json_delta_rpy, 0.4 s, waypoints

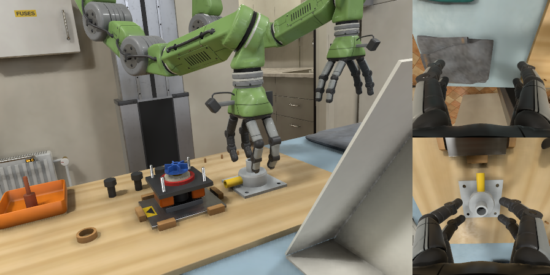R 567 29 70, 0 0 -100, -100 1 0, 66, tips 18 -41 146, 18 41 147, -18 41 146, -18 -41 147. L 478 387 153, 0 0 -100, 0 -100 0, 126, tips 18 74 147, 18 -74 147, -18 -74 147, -18 74 147. Base. Camera 1091 -290 280, -89 38 -25, 41 91 -9

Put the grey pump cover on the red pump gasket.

{"right": {"position": {"x": 0.6, "y": 0.0, "z": -34.8}, "rotation": {"roll": 0.0, "pitch": 0.0, "yaw": -0.3}, "thumb": {"thumb_x": 0.0, "thumb_y": 0.0, "thumb_z": 0.1}, "index": {"index_x": 0.0, "index_y": 0.4, "index_z": 0.0}, "middle": {"middle_x": 0.0, "middle_y": 0.9, "middle_z": 0.2}, "ring": {"ring_x": 0.0, "ring_y": -0.3, "ring_z": 0.1}}, "left": {"position": {"x": 0.0, "y": 0.1, "z": 0.0}, "rotation": {"roll": 0.1, "pitch": 0.0, "yaw": 0.0}}}
